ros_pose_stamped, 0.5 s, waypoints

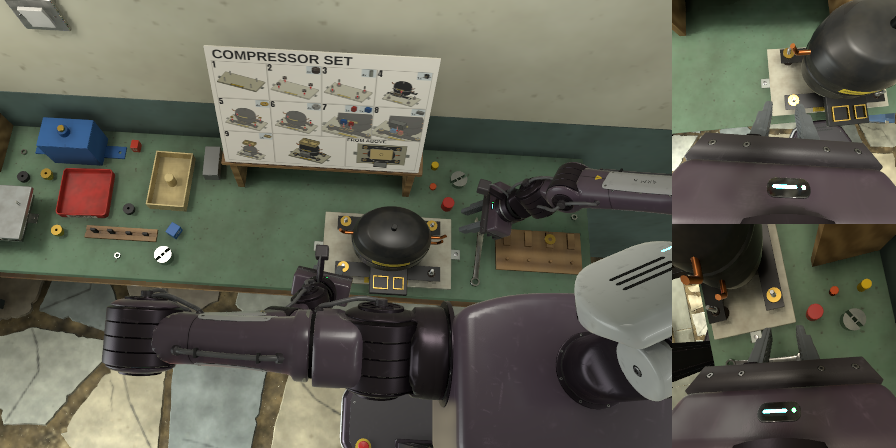R 437 2 75, 4 50 -87, 99 -14 -3, 34. L 292 305 130, 56 -10 -82, -17 -98 0, 32. Base. Camera -15 275 1339, 32 2 -95, 5 -100 0
right_pose: {position: {x: 0.4367, y: 0.0019, z: 0.0753}, orientation: {x: -0.732, y: -0.630, z: -0.185, w: 0.182}}
right_gripper: {position: 0.0343}
left_pose: {position: {x: 0.2916, y: 0.3052, z: 0.1295}, orientation: {x: 0.951, y: -0.082, z: 0.298, w: 0.028}}
left_gripper: {position: 0.0323}
base: {forward: 0.0000, left: 0.0000, turn_left: 0.000}

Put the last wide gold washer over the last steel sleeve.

right_pose: {position: {x: 0.4328, y: -0.0797, z: 0.0739}, orientation: {x: -0.883, y: -0.394, z: -0.222, w: 0.123}}
left_pose: {position: {x: 0.2918, y: 0.3054, z: 0.1295}, orientation: {x: 0.951, y: -0.082, z: 0.298, w: 0.028}}
base: {forward: -0.0001, left: 0.0001, turn_left: 0.000}
